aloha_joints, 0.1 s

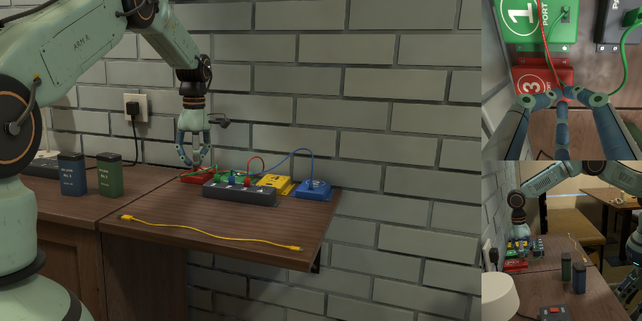R joints 4 48 61 1 62 -147, 622 -40 857, 0 0 -100, -80 60 0, 7, tips 0 -7 146, 10 5 146, -14 9 144. Torso joints 229. Base. Camera -418 -411 1159, 94 22 -26, 23 -97 1
[0.062, 0.837, 1.061, 0.012, 1.075, -2.568, 0.05, 0.000, -0.007, 0.146, 0.010, 0.005, 0.146, -0.014, 0.009, 0.144, 0.229, 0.000, 0.000, 0.000]

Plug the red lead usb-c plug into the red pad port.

[0.062, 0.840, 1.060, 0.012, 1.075, -2.568, 0.05, 0.000, -0.006, 0.146, 0.009, 0.005, 0.146, -0.015, 0.010, 0.145, 0.229, 0.000, 0.000, 0.000]
